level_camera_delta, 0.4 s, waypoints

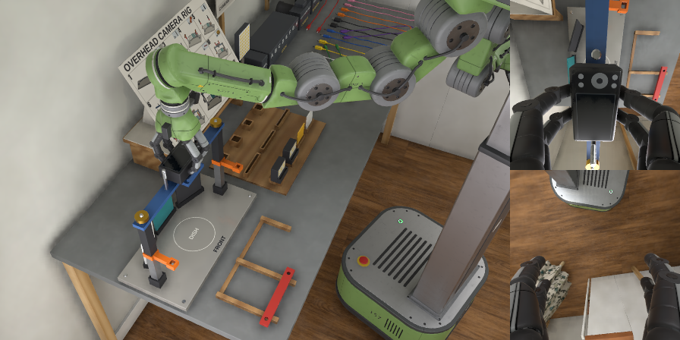R 794 1063 1364, 0 100 0, -84 0 55, 126, tips 18 -74 147, 18 74 147, -18 74 147, -18 -74 147. L -163 841 810, -1 100 -1, 90 0 -43, 52, tips 18 33 146, 18 -34 146, -18 -34 146, -18 33 146. Base. Camera 1133, 0 73 68, 100 0 0

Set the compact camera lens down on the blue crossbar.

R500500500500500500500m500500500r500500500 L499506500500500500485t500476493i500535487m500535487r500465488 B500500500
